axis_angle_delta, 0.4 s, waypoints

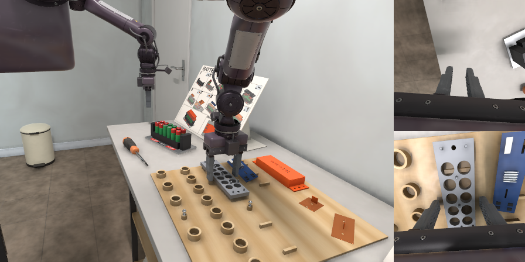R 440 -272 30, 0 0 -100, 94 -34 0, 70. L 542 269 104, 0 0 -100, -50 -87 0, 23. Base. Camera -64 -695 389, 64 69 -34, 74 -67 5

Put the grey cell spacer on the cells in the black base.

right position: 0.1 0.0 -0.4; rotation: 0.06 -1.00 -0.07 0.2; gripper: 3.0
left position: 0.0 0.0 0.0
base: 0.0 0.0 0.0
